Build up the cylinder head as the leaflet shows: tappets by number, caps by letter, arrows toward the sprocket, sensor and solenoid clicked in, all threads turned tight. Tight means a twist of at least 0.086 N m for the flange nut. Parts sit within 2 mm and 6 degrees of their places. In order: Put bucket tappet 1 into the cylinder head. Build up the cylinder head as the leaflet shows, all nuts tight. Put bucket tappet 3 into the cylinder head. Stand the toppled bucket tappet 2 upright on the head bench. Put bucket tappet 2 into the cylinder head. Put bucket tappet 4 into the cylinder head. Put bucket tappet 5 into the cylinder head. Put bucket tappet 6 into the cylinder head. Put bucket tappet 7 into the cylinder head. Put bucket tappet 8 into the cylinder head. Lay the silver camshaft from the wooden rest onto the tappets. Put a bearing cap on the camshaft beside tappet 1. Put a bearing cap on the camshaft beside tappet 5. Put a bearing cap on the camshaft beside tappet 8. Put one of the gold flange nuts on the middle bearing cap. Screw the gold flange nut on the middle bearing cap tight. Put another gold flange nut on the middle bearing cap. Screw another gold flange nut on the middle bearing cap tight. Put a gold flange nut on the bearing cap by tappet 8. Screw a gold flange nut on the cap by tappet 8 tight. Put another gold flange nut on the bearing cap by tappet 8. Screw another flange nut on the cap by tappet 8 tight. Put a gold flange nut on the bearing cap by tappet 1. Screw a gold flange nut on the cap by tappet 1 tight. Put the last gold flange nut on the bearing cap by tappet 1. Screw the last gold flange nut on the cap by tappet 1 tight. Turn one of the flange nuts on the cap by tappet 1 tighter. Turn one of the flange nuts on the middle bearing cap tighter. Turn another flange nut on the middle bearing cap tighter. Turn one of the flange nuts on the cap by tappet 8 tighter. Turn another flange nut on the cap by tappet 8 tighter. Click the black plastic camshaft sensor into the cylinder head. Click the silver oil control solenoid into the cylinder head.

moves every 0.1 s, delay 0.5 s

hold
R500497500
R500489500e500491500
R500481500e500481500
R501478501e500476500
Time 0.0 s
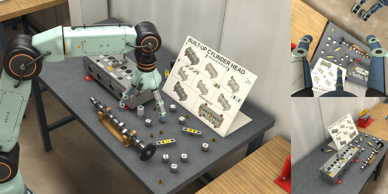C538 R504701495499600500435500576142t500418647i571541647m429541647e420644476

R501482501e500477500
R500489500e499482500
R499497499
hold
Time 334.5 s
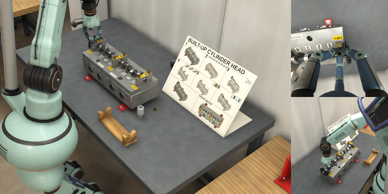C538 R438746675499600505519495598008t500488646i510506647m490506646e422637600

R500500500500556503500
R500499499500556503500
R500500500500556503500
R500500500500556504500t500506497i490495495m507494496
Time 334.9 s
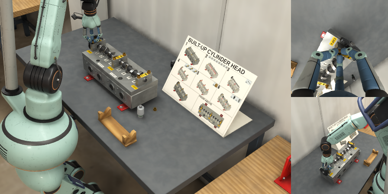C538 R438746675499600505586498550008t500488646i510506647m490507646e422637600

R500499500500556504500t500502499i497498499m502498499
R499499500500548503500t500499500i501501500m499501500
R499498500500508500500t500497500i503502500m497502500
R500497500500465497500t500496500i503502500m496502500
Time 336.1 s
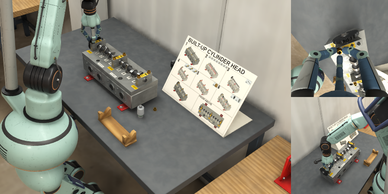C538 R438744675499600505600501499018t500483647i515508647m486509646e422636599

R500500500501442497500m499500500
R500500500500442497500
R500500500500442496500
R500500500500443496500
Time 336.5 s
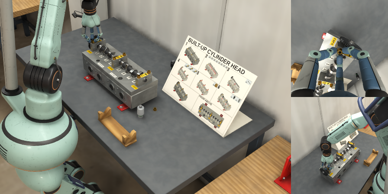C538 R438744675499600505565497576018t500483647i515508646m486509647e422636599

R500500500500443497500
R500500500500443497500
R500501500501442497500
R500502500501443497500t500506500i496498500m504498500
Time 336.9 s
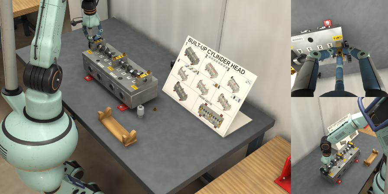C538 R438744675499600505481495598018t500483647i515508646m485509647e422636599

R500503500501443496500
R500503500501446496500t500506500m504497500
R500502500500466498500t500500499i496498500m504497500
Ri496498500m501500500
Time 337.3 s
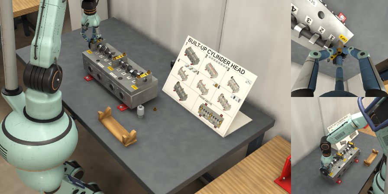C538 R438744675499600505412496547018t500483647i515508646m485509647e422636599

Rt500504499i499499500m502499499
R500500500500500500500t500508497i496497497m506497496
Rt500510496i493496495m509495495
Rt500509496
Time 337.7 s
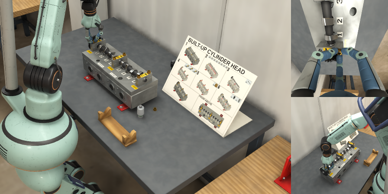C538 R438745675499600505403500477011t500487648i511507647m488507647e422637600

R499500500500504500500
R499500500500524501500
R499500500500546503500i493495496
R500500500500555503500t500509496i492495495m509494495
R500500500499557503500t500510495i490495494m510493494
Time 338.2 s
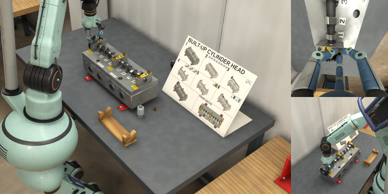C538 R438746675499600505403500476009t500488647i510506646m489506647e422637600

R499500500499558504500i490494494
R500500500500558504500m510492493
R500499500500558504500
R499499500499556503500
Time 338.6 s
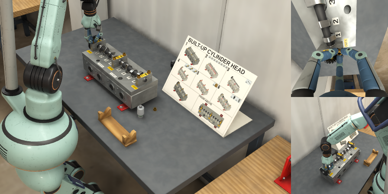C538 R438746675499600505402498522008t500488647i510506646m489507647e422637600

R500500500499556503500
R500500500500558503500
R500499500500558504500
R500499500500556504500
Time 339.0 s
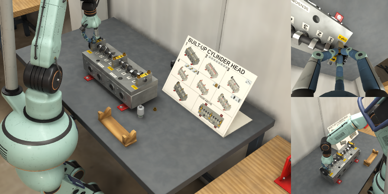C538 R438746675499600505465495594008t500488647i510506646m489507646e422637600

R500500500500558503500
R500499500500558503500
R500499500500556503500i489494494m509492495
R500500500500556504500
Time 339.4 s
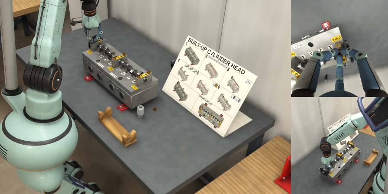C538 R438746675499600505538496592008t500489647i510506646m489507646e422637600

R500500499500557504500
R500499499499558503500t500507497i491496495m507493496
R500499500499557503500t500502499i497499499m502498499
R500499500500549503500t500499500i501501500m499501500
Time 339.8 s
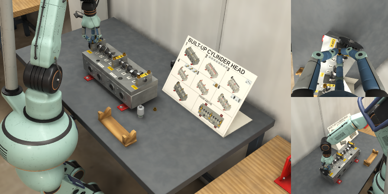C538 R438746675499600505598500519008t500488647i511506646m490507646e422637600

R500498499500509501500t500497500i503502500m497502500
R500497499500465498500t500497500i503502500m496502500
R500497500501446496500m497501500
R499498500501441496500t500498500m499500500
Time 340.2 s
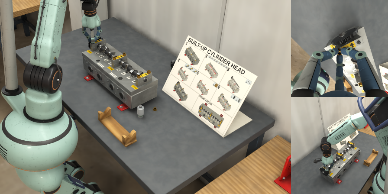C538 R438746675499600505584503446008t500488647i511506646m490506646e422637600

R500499500500441497500
R500500500500442497500m499500500
R500500500500442497500
R500500500501442497500m499500500
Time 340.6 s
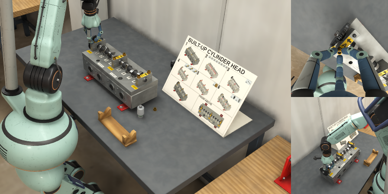C538 R438745675499600505587503452015t500485647i514508646m487508646e422636599

R500500500501443497500
R500500500500442496500
R500500501500442496500
R500501500501442497500
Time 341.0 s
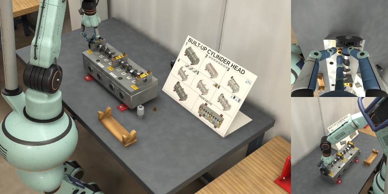C538 R438744675499600505592499538017t500483647i514508647m486508646e422636599

R500500500501442497500
R500500500500443496500
R500500500500441496500
R500500500500442497500
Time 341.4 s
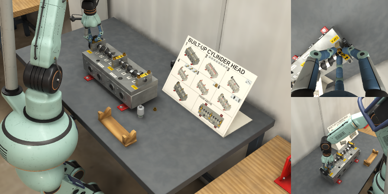C538 R438744675499600505519495598018t500483647i514508647m485508646e422637599

R500501500501441497500
R500502500501441496500t500506499i496497500m504498500
R500502500501443496500
R500503500500446497500t500506500i495497500m504498500
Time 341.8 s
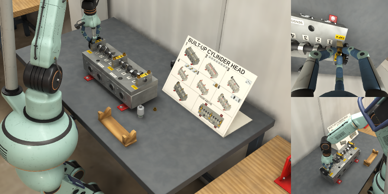C538 R438745675499600505445495583018t500483647i514508647m485508646e422637599

R500502500500466498500t500500499i495497500m504498500
R499501500500488499500t500502499i498499499m502499499
Rt500506497i494497496m506497497
Rt500509496i492496494m508496495
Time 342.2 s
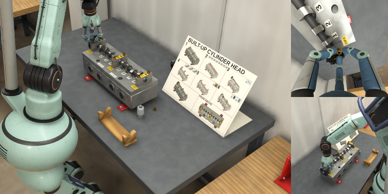C538 R438745675499600505400499510014t500486647i513507647m486508647e422637600

R500500500500504500500i493496496
R500500500500524502500i492495495m508495495
R500500500500546503500t500507497i493496496m507496496
R500500500500556503500m507495496
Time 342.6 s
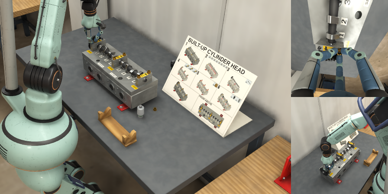C538 R438746675499600505405501469010t500486647i511506647m488506647e422637600

R500500500499558503500t500508496i491495495m508494495
R500500500499556504500t500509496i490495495m509493495
R500500500500557504500i489494494m509493494
R500500500500556503500
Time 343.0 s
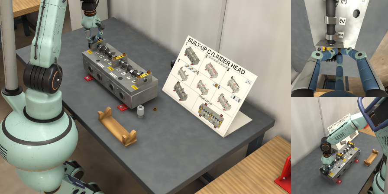C538 R438746675499600505400499504008t500487647i510505646m489507646e422637600

R500500500499558503500
R500500500499557504500m509492494
R500500500500556504500
R500500500500557503500
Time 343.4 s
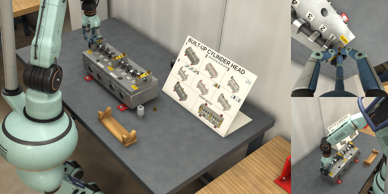C538 R438746675499600505431495572008t500488646i510506646m489507646e422637600

R500500500499558503500
R500500500499558504500
R500500499500557503500
R500500499500557503500
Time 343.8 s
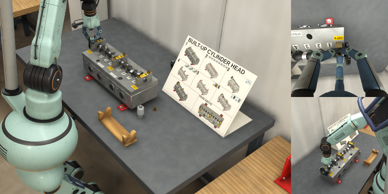C538 R438746675499600505510495599008t500488646i510506646m489507646e422637600

R500500500500557503500
R500500500500557503500
R499499499500557504500t500507497i491496496m506494497
R500499499500557504500t500502499i497498499m502498499
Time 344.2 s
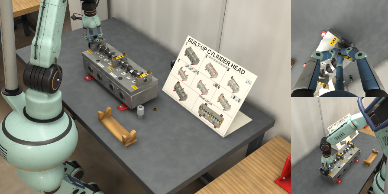C538 R438746675499600505583498555008t500488647i511506646m490507646e422637600

R500500500499548503500t500499500i501500500m499500500
R499498500499508500500t500497500i503502500m497502500
R499497500500465498500t500497500m497502500
R500497500501446497500
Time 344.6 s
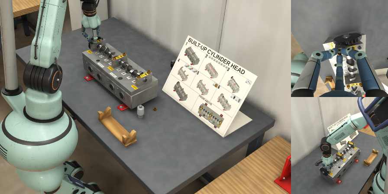C538 R438746675499600505596502472008t500488647i511506647m490507646e422637600

R501498500501443497500m499500500
R500499500501441496500t500499500i501501500
R500500500501442496500m499500500
R500500500500441497500
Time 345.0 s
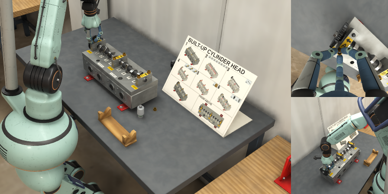C538 R438745675499600505580504441013t500486647i513507647m488508646e422637600

R500500500500442497500
R500500500500442497500
R500500500500442496500
R500500500501443496500
